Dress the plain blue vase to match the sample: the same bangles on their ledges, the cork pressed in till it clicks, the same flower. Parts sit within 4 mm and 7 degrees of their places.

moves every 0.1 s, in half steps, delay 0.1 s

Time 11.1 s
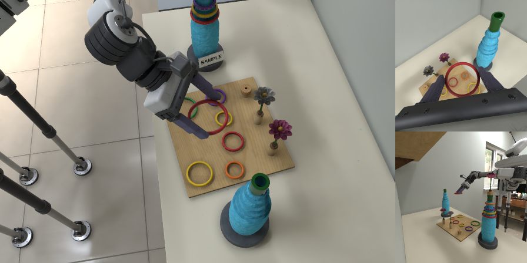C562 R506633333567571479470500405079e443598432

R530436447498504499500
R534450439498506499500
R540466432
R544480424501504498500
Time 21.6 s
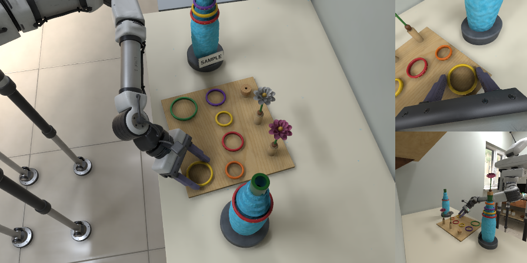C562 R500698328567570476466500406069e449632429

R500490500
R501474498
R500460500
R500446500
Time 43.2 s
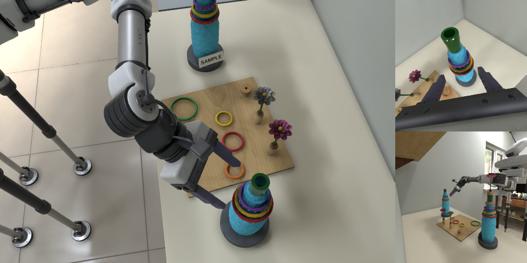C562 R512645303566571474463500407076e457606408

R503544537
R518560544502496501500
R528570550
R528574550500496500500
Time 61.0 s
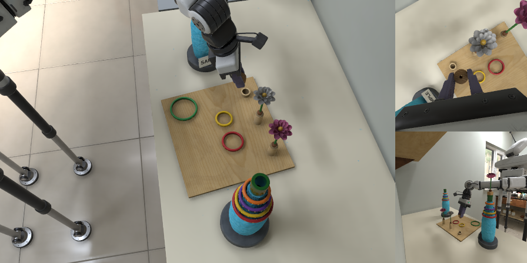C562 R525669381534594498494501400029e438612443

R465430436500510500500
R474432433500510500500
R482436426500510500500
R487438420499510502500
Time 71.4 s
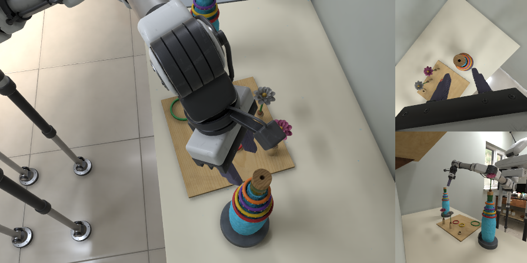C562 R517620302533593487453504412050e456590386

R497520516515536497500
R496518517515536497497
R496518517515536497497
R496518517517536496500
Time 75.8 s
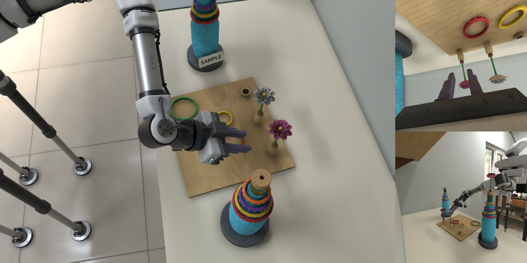C562 R528676340583553515481501598029e456607411

R538522508503500490500
R539520510502500494500
R535518509501500496500
R529514506501500496500
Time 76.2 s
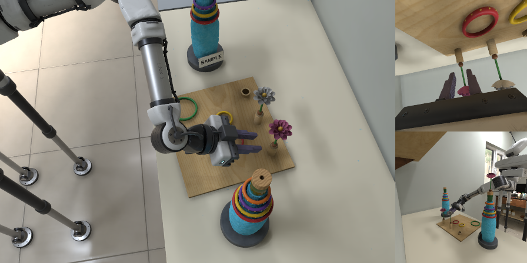C562 R535680342586547517481500598026e458612408

R521510503
R514506502500500497497
R509504502500500497497
R504502501500500500500
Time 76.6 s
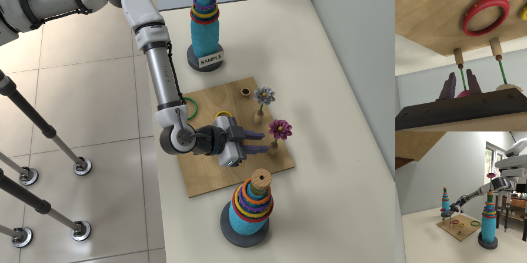C562 R539682342588545517481500598026e459614407

R500500500500500500497
hold
hold
hold
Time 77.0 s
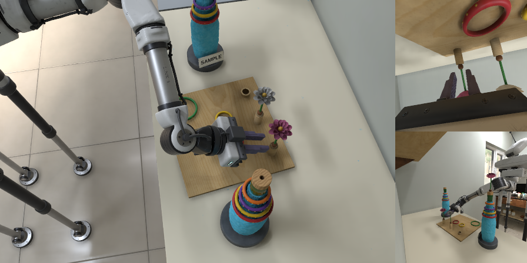C562 R539682342588545517481500598023e459614407

hold
R504500501
R509500502
R513502503
R516502503
R521502503
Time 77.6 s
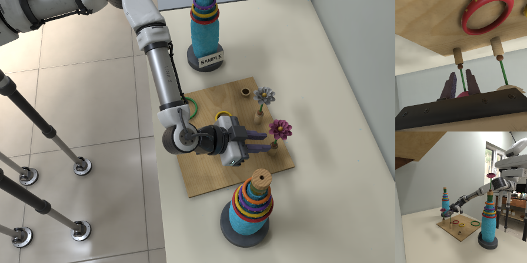C562 R541682343588545517481500598023e459615407

R525502505500500500497
R523502504
R523502504
R519502503
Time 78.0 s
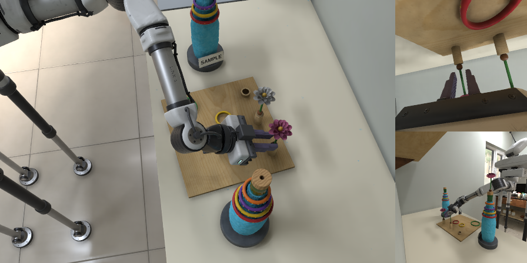C562 R546683344588545517481500598020e459615406

R516502503
R510500501
R507500501
R504500501
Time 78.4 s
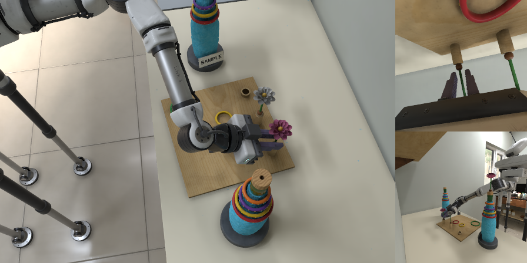C562 R549683344588545517481500598020e459616405

hold
hold
hold
R500500500500500500497
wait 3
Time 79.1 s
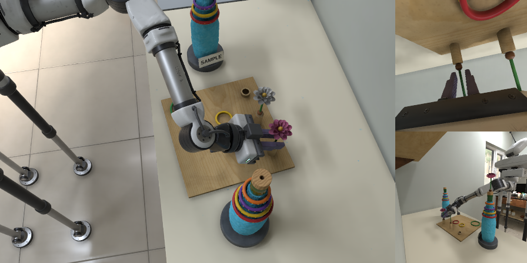C562 R549683344588545517481500598020e459616405

R500500500500500500497
hold
R500500500500500500497
hold
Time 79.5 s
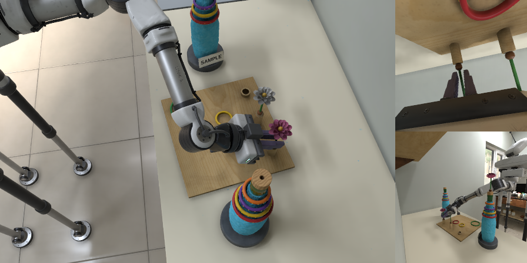C562 R549683344588545517481500598014e459616405

R500500500500500500497
hold
R500500500500500500497
hold
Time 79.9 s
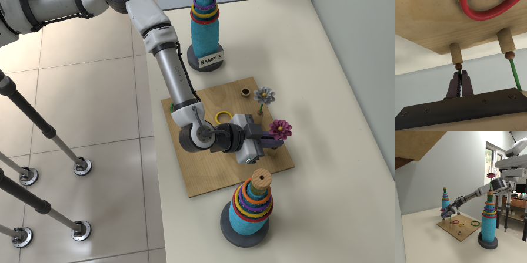C562 R549683344588545517481500598006e459616405

hold
hold
hold
R500500500500500500507
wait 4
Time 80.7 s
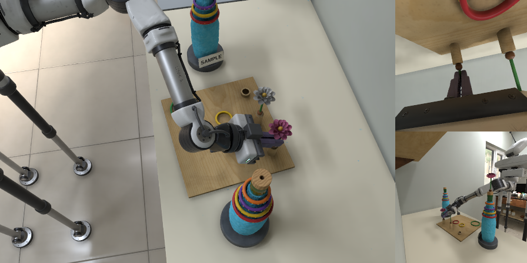C562 R549683344588545517481500598004e459616405

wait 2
R500496500
R500494500
R500488500
R500482500
R500476500
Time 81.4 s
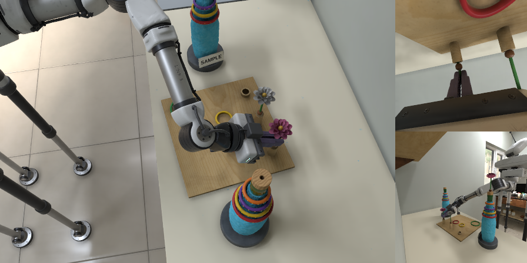C562 R549682344588545517481500598004e459615406

R500472500
R500470500
R500472500
R500474500
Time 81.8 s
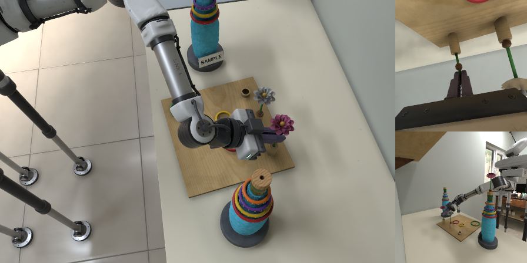C562 R549677344588545517481500598004e459612406

R500476500
R500480500
R500486500
R502490501
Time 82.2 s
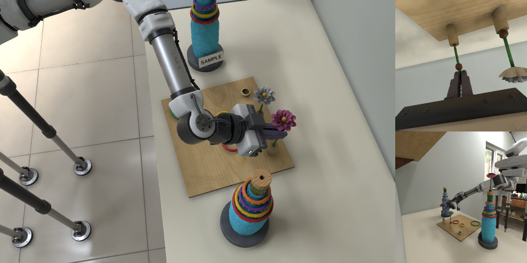C562 R549672344588545517481500598004e458609407

R502492501
hold
hold
hold
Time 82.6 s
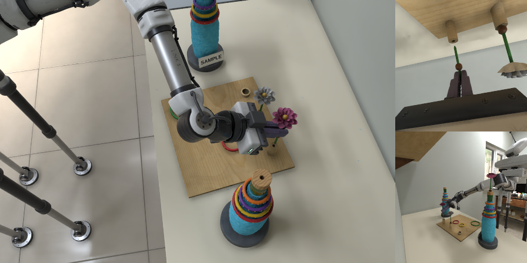C562 R549670344588545517481500598004e458608407

R497496497
R495490496
R492478493500498500500
R491470492500496500500
R485460487500494500500
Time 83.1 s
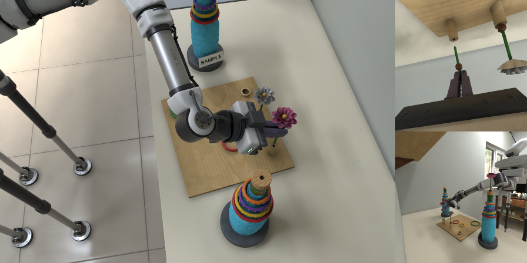C562 R549668344588545517481500598004e458607407

R482452484500494500500
R479442482502492501500
R476432479500492500500
R472424474500490500500
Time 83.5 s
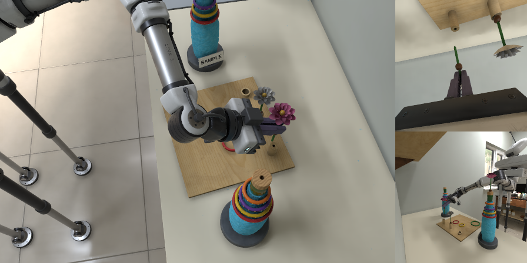C562 R545659341587545521476500597004e457601405

R471416472500490500500
R468412473500490500500e493464478
R467412474500490500500e499488486
R467412474500490500500e500488482
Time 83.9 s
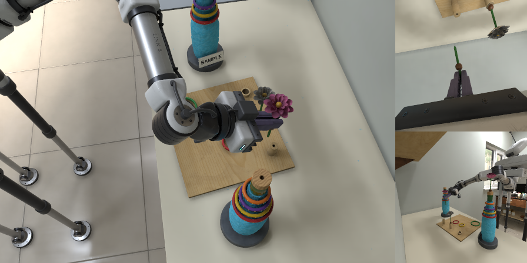C562 R539642335585545527470500595004e455593401

R470412474500488500500e502490476
R470412474500488500500e502490470
R471416472500488500500e499484467
R474418472501490498500e494470461
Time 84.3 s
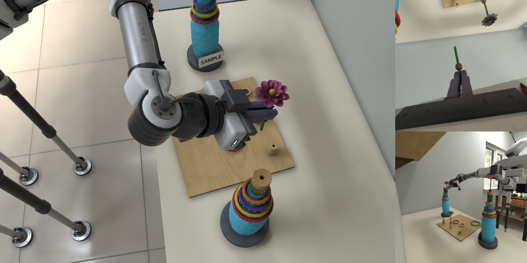C562 R532624330583546533463500593004e456591396

R474422469501490498500e491466455
R473436467500490500500
R474448462500492500500
R477462456500492500500
